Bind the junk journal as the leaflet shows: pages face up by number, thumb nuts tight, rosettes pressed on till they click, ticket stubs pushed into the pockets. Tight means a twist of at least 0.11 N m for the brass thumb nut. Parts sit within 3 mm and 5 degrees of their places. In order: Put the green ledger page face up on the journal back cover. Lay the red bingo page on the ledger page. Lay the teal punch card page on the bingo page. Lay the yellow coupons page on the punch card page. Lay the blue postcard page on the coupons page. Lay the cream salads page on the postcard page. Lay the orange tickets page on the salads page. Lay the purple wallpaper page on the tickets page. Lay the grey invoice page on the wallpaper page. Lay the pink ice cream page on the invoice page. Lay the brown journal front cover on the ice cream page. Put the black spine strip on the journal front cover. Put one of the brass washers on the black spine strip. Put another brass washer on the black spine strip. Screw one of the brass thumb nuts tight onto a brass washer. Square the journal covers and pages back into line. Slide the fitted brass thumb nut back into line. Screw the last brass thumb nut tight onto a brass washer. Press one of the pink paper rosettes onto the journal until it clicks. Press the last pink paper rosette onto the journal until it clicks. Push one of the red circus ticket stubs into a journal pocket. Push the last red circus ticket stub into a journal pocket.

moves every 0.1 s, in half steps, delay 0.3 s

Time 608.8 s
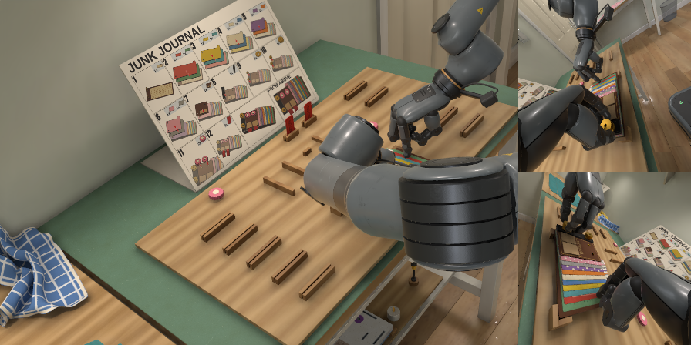C537 R551684494484599497402484490000t523542581i524549624m506543575r487540567e636583540 L529676452499600498458497409021t516474624i525436625m506436625r487459558e531595351

L500502500500562500500t501485496i499508498m500507497r500500497
L500502500499562498500t501487496i499507498r500500497
L498502501499564498500t502484496i499508498m500508497r500500497
L498502501500564500500t502483496r500500497
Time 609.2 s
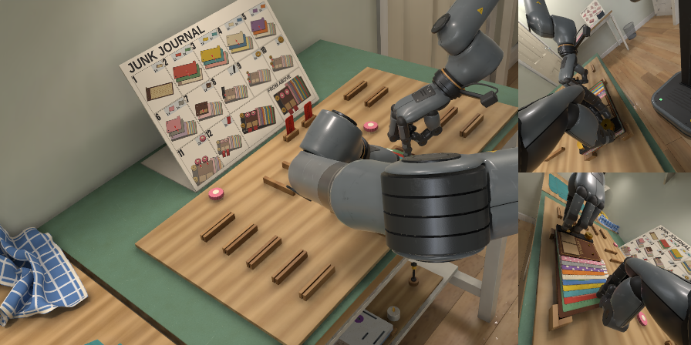C537 R551684494484599497402484490000t523542581i524549624m506543575r487540567e635583540 L529677452498600499423498437021t516473624i525436625m506436625r487460563e527597358

L500500500498562501500t502481495i499510497m500509497
L500502500498562501500t502480494r500500497e488500557
L498502501500564500500t502481495
L498502501500564500500t501482495i499509497m500508497r500499498
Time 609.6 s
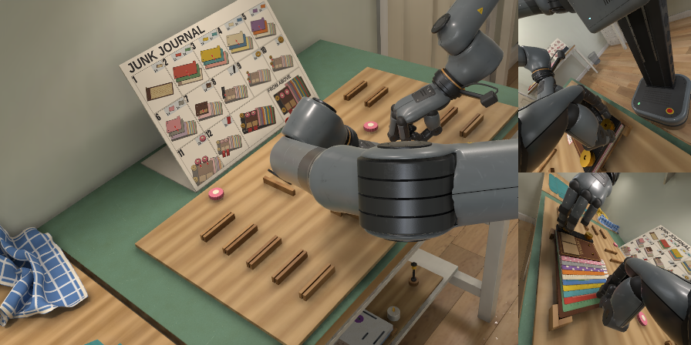C537 R551684494484599497402484490000t523542581i524549624m506543575r487540567e636583540 L530677452498600499404498473021t517473624i525435625m506436625r487460560e523600369

L500502500498562501500
L500502500499562503500t501483495r500499499
L498502501501562502500i499509498r500499499
L497502499500562500500t501482495r500499499
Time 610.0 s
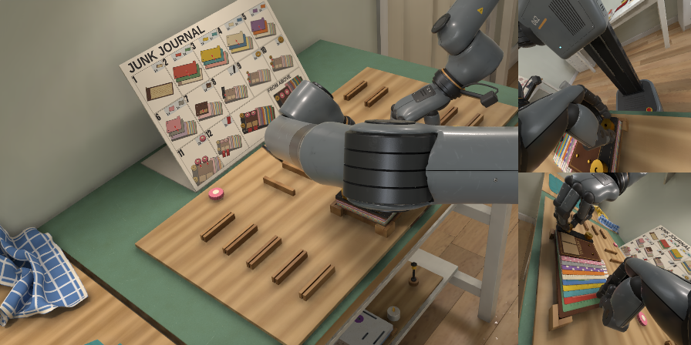C537 R551684494484599497402484490000t523542581i524549624m506543575r487540567e636583540 L530677452498600500402498521021t517473624i525436625m506437625r487459557e521600380

L498500501498564501500t501481495e504490545
L498502501498564501500t501482495
L498502501501562502500
L498502501501562502500t501484496i499508498m500507498
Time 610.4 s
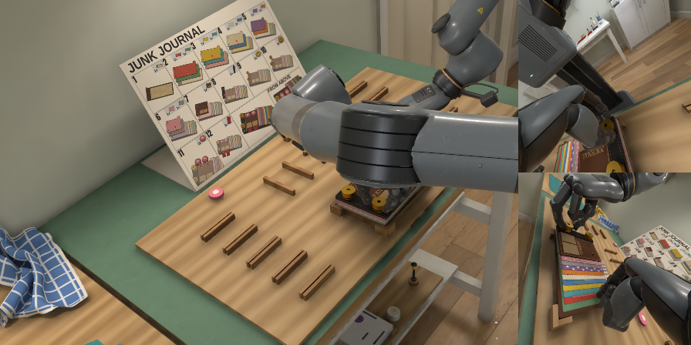C537 R551684494484599497402484490000t523542581i524549624m506543575r487540567e636583540 L531677452498600501423498563020t517473624i525436625m506437625r486458556e522600390

L498502501500562500500t501485496m500506498
L498502501498562501500e510482525
L498502501501562502500t501486497i499507498
L498500501501562502500
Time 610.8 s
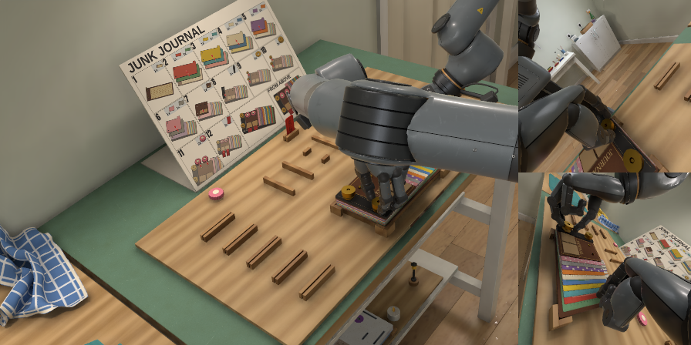C537 R551684494484599497402484490000t523542581i524549624m506543575r487540567e636583540 L531677452499600502460498592020t517473624i525435625m506437625r486458556e523598397

L498500501500562500500t501487497
L499502503500562500500m500505498
L499502503500562500500t501488497
L500502500500562500500t501489497i499506498
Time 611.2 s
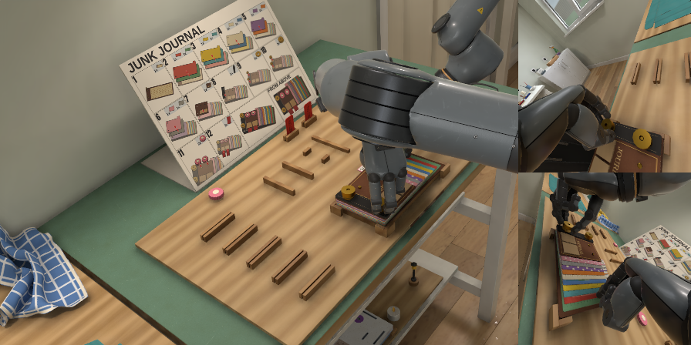C537 R551684494484599497402484490000t523542581i524549625m506543575r487540567e636583540 L531677451500600503512497599020t517473624i525435625m506437625r486458556e525594400

L500502500500562500500e508474494
L501500502500564500500t501488497i499507498
L501500502500564500500t501484496i499509498m500507498
L501500502500562500500t502481495i499511497m500508497
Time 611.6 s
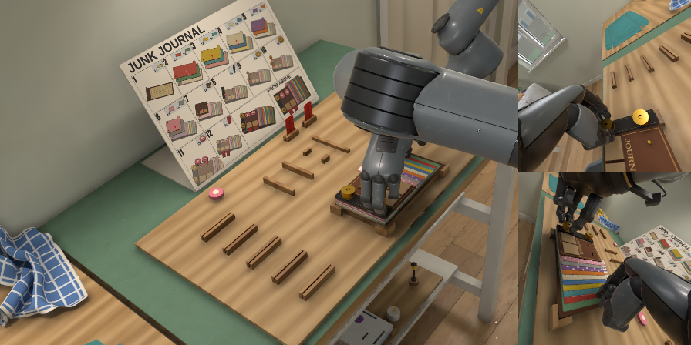C537 R551684494484599497402484490000t523542581i524549625m506543575r487540567e636583540 L531677451501600502557497582020t517473624i525435625m506437624r486458556e526589399

L501500502500562500500t502480495
L501500502500562500500t502482495i499510497
L501500502500562500500t502483495
L501500502500562500500t501485496i499509498m500507498
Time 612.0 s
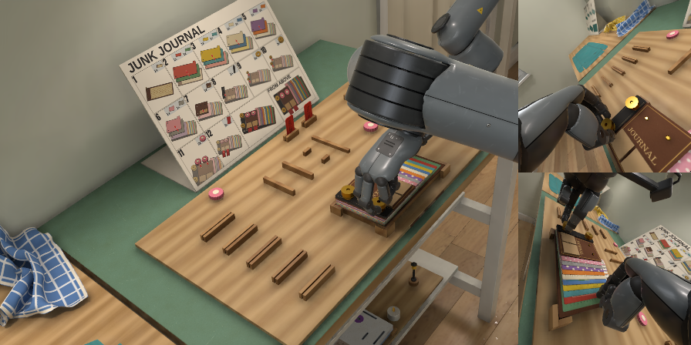C537 R551684494484599497402484490000t523542581i524549624m506543575r487540567e636583540 L530677450502600501585498552020t517472624i525435625m506437625r486458556e527585394

L501500502500562500500t501486497m500506498e506484452
L503500501502562499500t501487497i499508498
L503500501502562499500t501488497
L501502502500562500500t502490497i499507498m500505498
